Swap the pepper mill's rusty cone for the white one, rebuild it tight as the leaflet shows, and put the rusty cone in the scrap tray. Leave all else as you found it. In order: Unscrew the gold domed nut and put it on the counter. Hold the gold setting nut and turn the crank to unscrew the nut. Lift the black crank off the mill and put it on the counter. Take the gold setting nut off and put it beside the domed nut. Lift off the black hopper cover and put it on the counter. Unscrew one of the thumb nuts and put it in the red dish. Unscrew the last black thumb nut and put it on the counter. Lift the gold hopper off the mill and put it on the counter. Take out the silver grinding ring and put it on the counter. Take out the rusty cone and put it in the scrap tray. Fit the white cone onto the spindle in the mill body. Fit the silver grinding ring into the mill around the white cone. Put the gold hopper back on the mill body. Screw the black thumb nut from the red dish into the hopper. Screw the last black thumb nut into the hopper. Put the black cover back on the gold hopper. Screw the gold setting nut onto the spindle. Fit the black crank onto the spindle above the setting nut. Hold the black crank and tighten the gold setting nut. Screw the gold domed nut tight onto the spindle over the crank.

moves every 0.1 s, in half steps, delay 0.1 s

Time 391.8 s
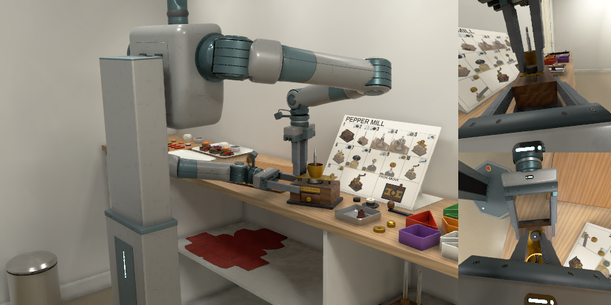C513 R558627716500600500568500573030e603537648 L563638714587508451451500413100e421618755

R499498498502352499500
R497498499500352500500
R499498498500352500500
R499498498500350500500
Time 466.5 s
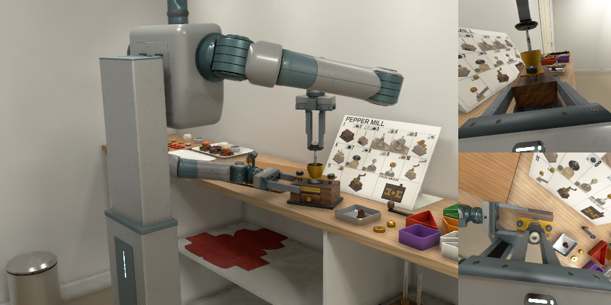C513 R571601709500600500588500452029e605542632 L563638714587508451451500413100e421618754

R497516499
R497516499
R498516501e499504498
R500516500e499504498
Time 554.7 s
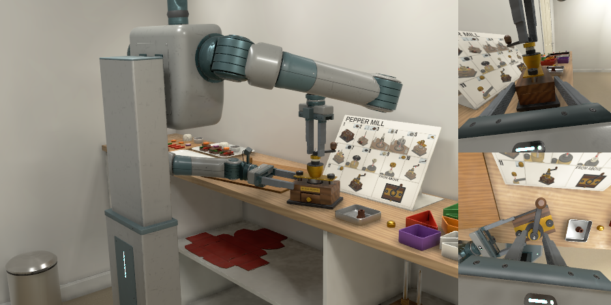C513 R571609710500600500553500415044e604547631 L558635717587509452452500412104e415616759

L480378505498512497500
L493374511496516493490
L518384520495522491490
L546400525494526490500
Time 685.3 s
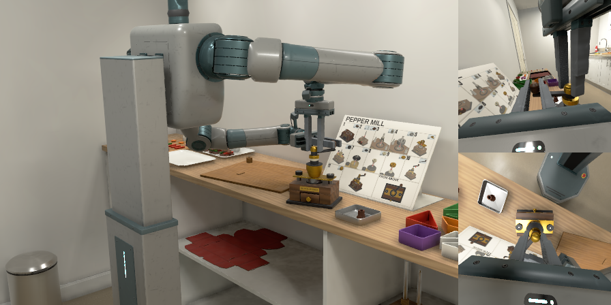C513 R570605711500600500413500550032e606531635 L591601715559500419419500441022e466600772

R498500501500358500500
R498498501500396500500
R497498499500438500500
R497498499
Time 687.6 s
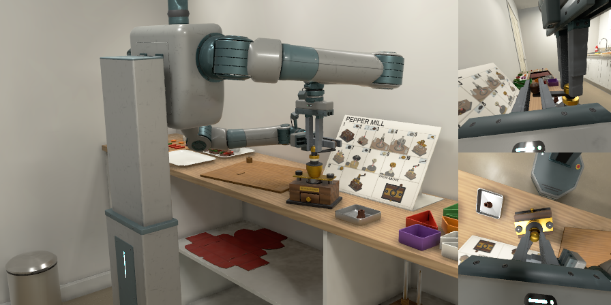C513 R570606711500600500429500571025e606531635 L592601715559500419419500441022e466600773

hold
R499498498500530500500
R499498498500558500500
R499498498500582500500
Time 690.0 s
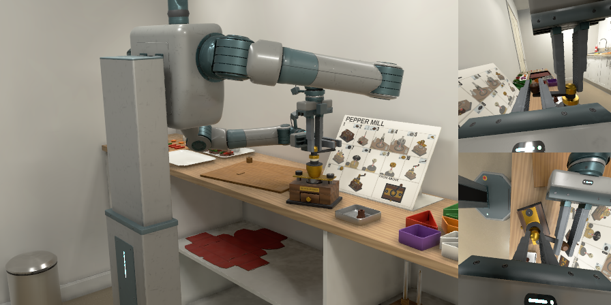C513 R570605711500600500582500557024e605539634 L591601715559500419419500441022e466600772

hold
R498498501500522500500
hold
hold
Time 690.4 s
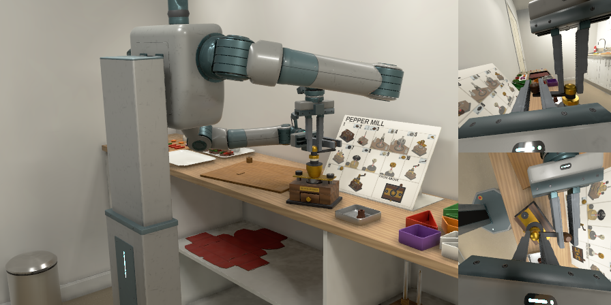C513 R570605711500600500596500526025e605539634 L591601715558500419419500442022e467600772

hold
R498498501500502500515 L498498504500498500526
R498498501500502500513
hold
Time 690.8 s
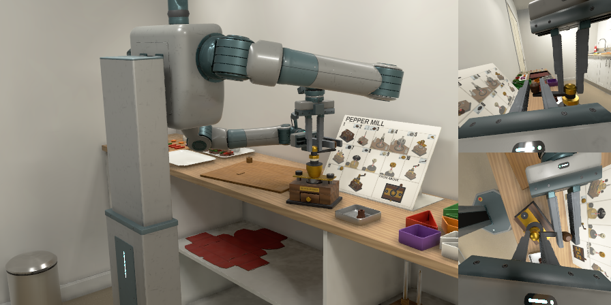C513 R570605711500600500597500525039e605539634 L592601715559500419419500441043e466600773

hold
R496494498 L496498500
R496476498 L486496512
R497456499 L475496528
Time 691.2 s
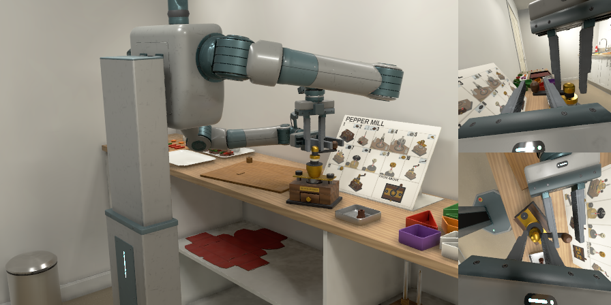C513 R570605711499600500597501524038e605539634 L591601716559500419419500441048e466600773

R496438500 L465496540
R496430498499500498511 L459496546
R503418480 L459498549
R511408462500500500511 L458498551500502500511
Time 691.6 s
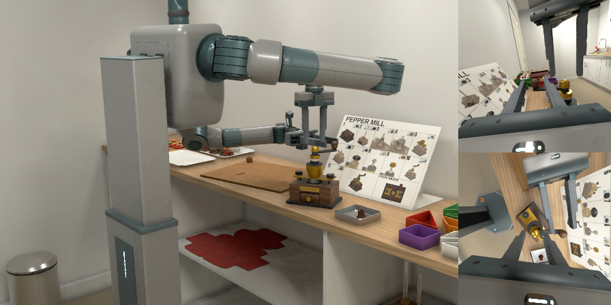C513 R570596711500600500597500524049e606535634 L587601722559500419419500441048e462600775

R516400443 L455494562
R513400438 L449486572500500500522
R509426451 L447482581
R503456473 L448480582
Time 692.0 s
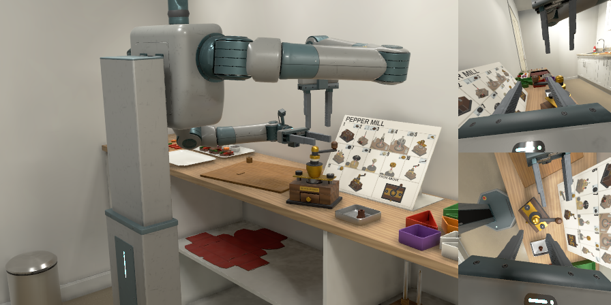C513 R572581703500600501597500524060e608527628 L580600732559500419419500441070e456599780

L461484561
hold
hold
L497496502
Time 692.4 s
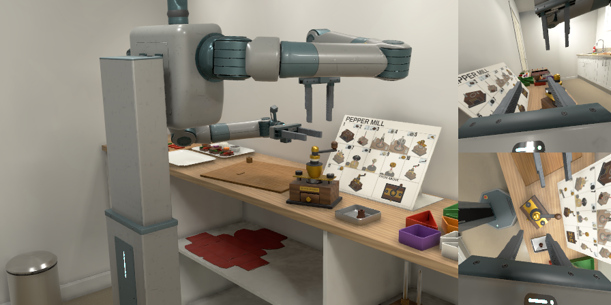C513 R573578701500600500597500524060e608524625 L574598741559500419419500441070e450597784

hold
hold
R482520485506512499495
R471542473512526498490
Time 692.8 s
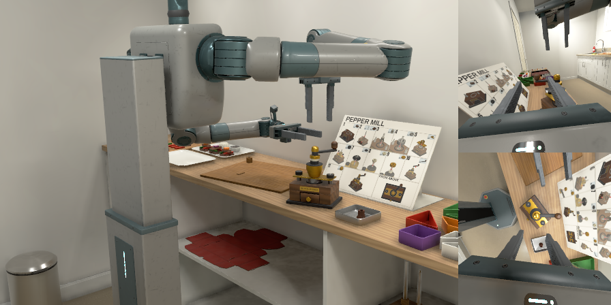C513 R573578701500600500597500524060e608523625 L574598741559500419419500441070e449597785

R459560459517536497500
R456564454520538498495
R455566452520540498500
R454568455520540498495
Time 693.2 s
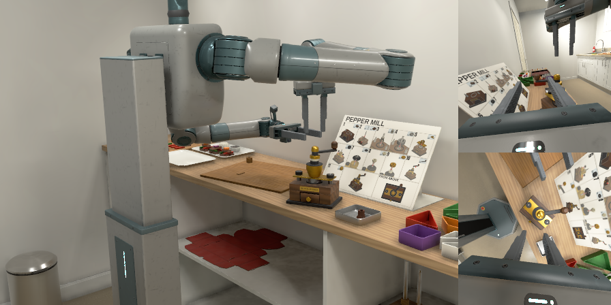C513 R567587695502600509600497506045e608529618 L574598742559500419419500441070e449597785

R452570456520540498500e488556447
R457564460518536499500
R468544472512526500500
R482524485
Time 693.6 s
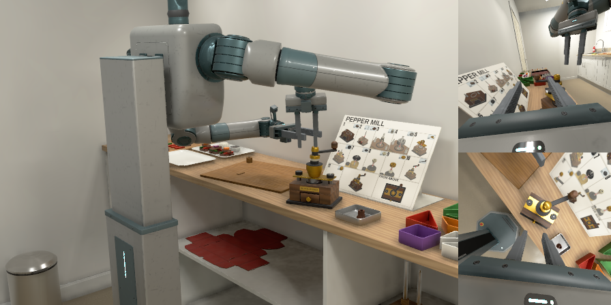C513 R560598689506598518599496485040e606538609 L574598742559500419419500441070e450597785

hold
hold
hold
hold
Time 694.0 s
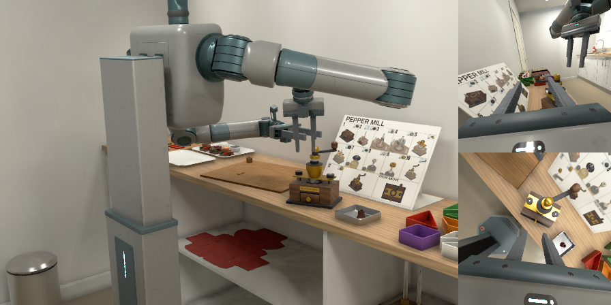C513 R559600688507598519598497481040e605541607 L574598742559500419419500441070e450597785

R497522499502502499497
R497544499504506500495
R497564499504508500500
R497570499504508500497
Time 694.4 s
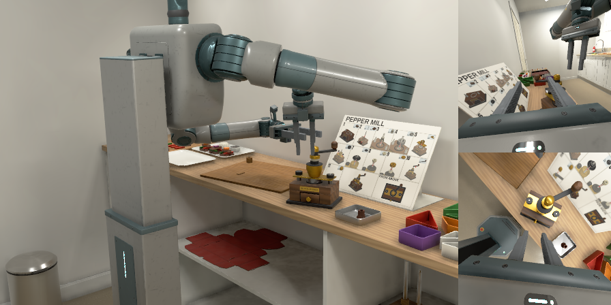C513 R559604688507598520598497479035e605543607 L574598742559500419419500441070e450597785

R498572501504508500500
R498572501506510499497
R499570503508516498500
R499566503510520497500
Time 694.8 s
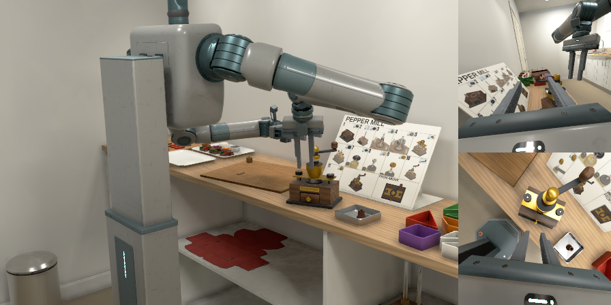C513 R559614688508597522597498475029e602551604 L574598741559500419419500441070e450597785

R498566505512524498500
R498564505514526497495e477550479
R498564505515528498500e475550480
R498562505514526497500
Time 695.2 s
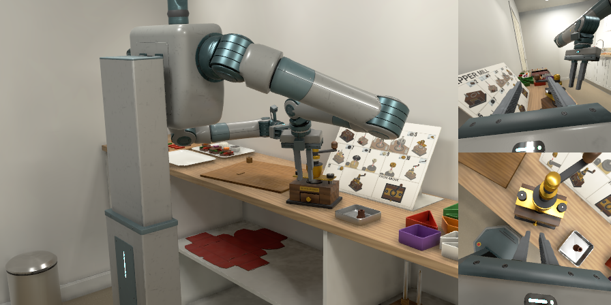C513 R559625689512596526593498463024e599559601 L574598742559500419419500441070e450597785

R498560504511518499500
R498556504
R500552504
R500552504502502499500
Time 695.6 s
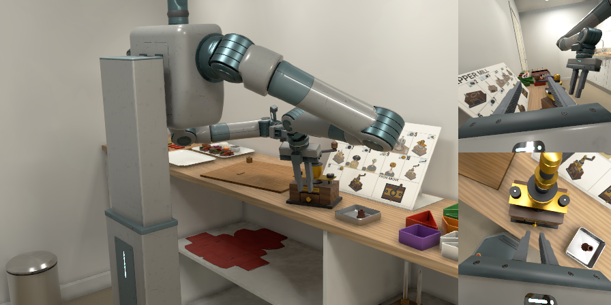C513 R560634690516594530588500453024e595566599 L574598741559500419419500441070e450597785

R502550503
R499548503
R501534502
hold
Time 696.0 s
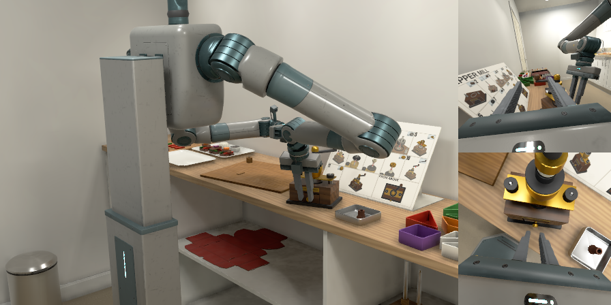C513 R560643690517594530588500452024e592571598 L574598742559500419419500441070e450597785

hold
hold
hold
R499498503500500500493
R498500505500500500486
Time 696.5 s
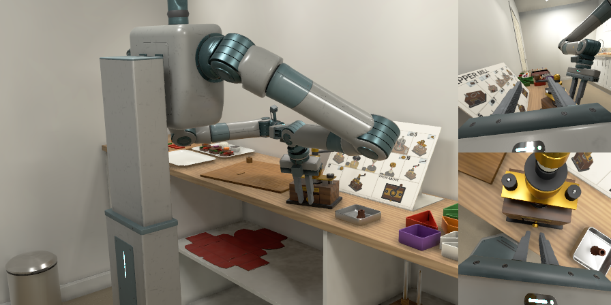C513 R560645691517594531588500452024e592572598 L574598742559500419419500441070e450597785

R500500509
R500500509500500500496
R500500509
R500500509
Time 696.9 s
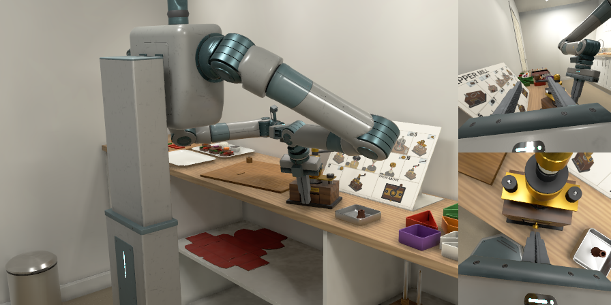C513 R560645692516594530588500452002e592572599 L574598741559500419419500441070e450597785

R502500508
R502500508
R501500506
R501498506
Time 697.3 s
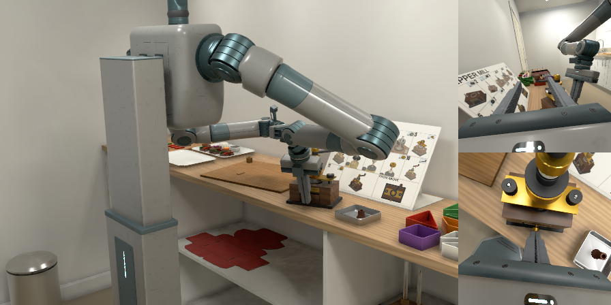C513 R561646693516594530588500452002e592572600 L574598741559500419419500441070e450597785

R501498506
R501498506
hold
hold
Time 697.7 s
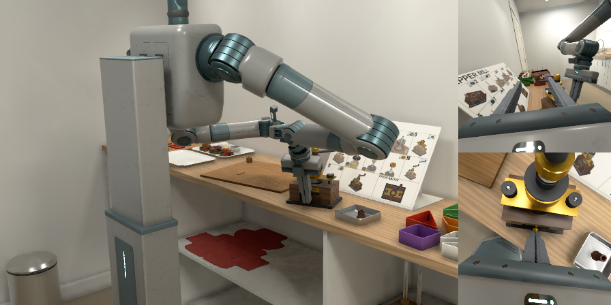C513 R561646694516594530588500452002e592572601 L574598741559500419419500441070e450597785

hold
R496498493e503492498
R492498486500500500511
R491498480
R490496483500500500517
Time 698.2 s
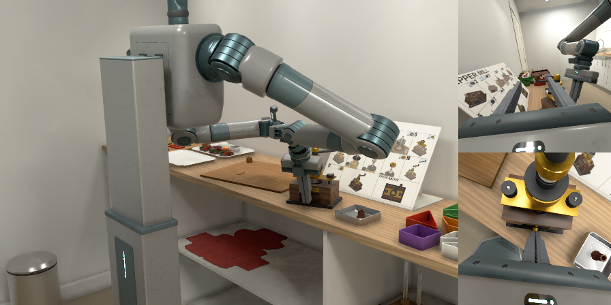C513 R561646694516594530588500452007e592572601 L574598742559500419419500441070e450597785

R493494483
R493494488
R495496491
hold
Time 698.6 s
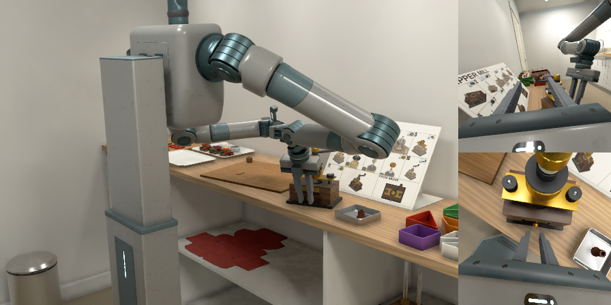C513 R560645691516594530588500452024e592571598 L574598741559500419419500441070e450597785

hold
hold
R498476488497500502508
R498454476491500505516
R502434467488500507500
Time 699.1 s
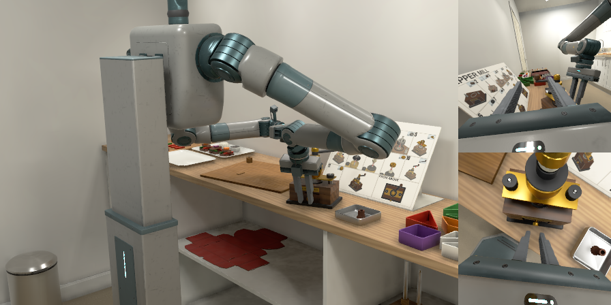C513 R560645691516594530588500452024e592571598 L574598742559500419419500441070e450597785

R504426463484500509510
R517422461483500507500
R528420461483500507510
R540422461483500507500
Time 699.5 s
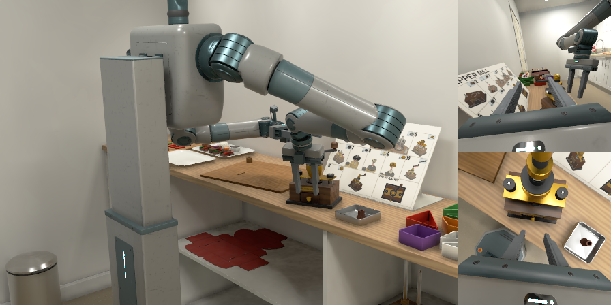C513 R561634685512596523588500452050e596564597 L574598741559500419419500441070e450597785

R545424458483500510510e526420476
R547422457483500510500
R548424459484500509500
R536442470
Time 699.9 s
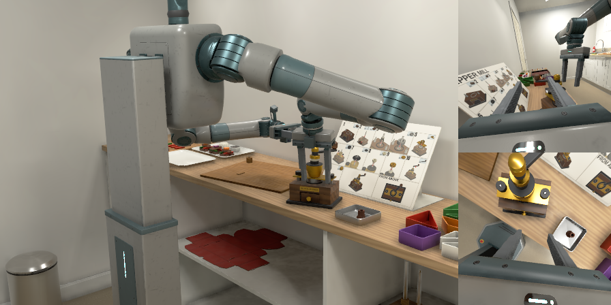C513 R567624680509598516588500452070e600552593 L574598741559500419419500441070e450597785

R520466482
hold
hold
hold
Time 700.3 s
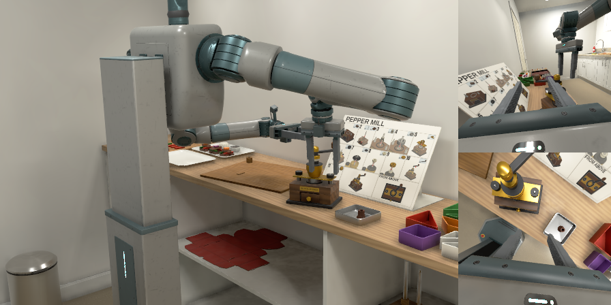C513 R572615675505599510588500452070e601545589 L574598741559500419419500441070e450597785

hold
hold
hold
hold
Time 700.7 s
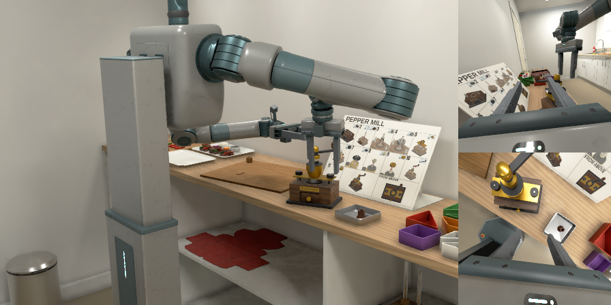C513 R572615675505599510588500452070e601545589 L574598741559500419419500441070e450597785

hold
hold
hold
hold
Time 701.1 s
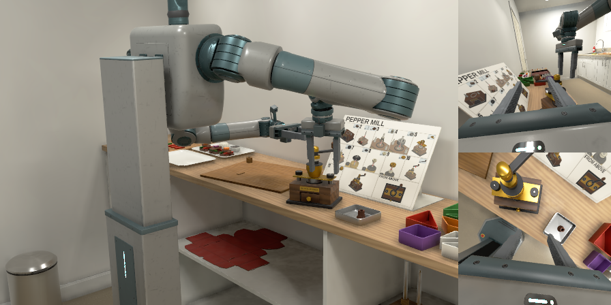C513 R572615675505599510588500452070e601545589 L574598741559500419419500441070e450597785

done
